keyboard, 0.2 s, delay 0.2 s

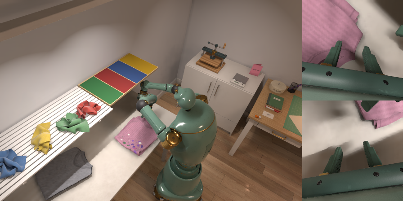R 9 1462 1395, -17 88 -45, -51 -47 -72, 46. L 39 1457 1283, -31 95 -3, 14 8 99, 47. Base. Camera 2302, 5 70 71, 100 -8 0

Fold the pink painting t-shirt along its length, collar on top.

L> a4 f19 w4 e1
